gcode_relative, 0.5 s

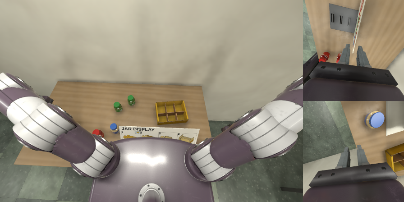R 207 -411 161, 0 0 -100, 16 99 0, 24. L 308 578 225, 0 -1 -100, 100 -1 0, 24. Base. Camera 8 2 905, 51 1 -86, 3 -100 0

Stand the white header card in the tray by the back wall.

T1 G91 G1 X0.1 Y0.5 Z0.2
T2 G91 G1 X4.3 Y50.0 Z-24.6
